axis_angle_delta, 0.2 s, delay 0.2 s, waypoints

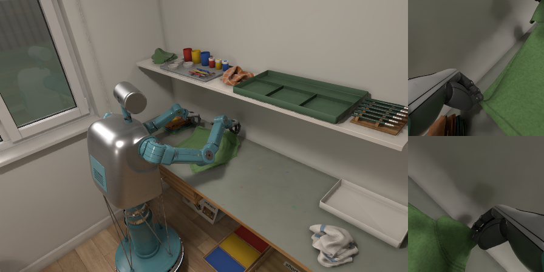R 742 -153 900, 25 2 -97, 96 7 25, 0, tips 15 46 121, 21 58 125, 3 55 124. L 688 180 866, 19 -2 -98, -98 8 -19, 0, tips 13 -52 120, 22 -50 123, 5 -58 126. Base. Camera -426 -1248 1875, 54 66 -52, 74 -67 -9

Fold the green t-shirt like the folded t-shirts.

right position: -4.9 -0.1 1.6; rotation: 0.11 -0.99 -0.10 4.8; thumb: 0.6 2.8 -1.7; index: -0.1 -2.3 -1.2; middle: 0.2 -1.2 -0.6
left position: -1.7 0.3 0.5; rotation: -0.04 -1.00 0.01 3.9; thumb: 0.7 -2.6 -1.7; index: -0.2 1.9 -1.1; middle: -0.1 1.3 -0.7
base: 0.1 0.0 0.0
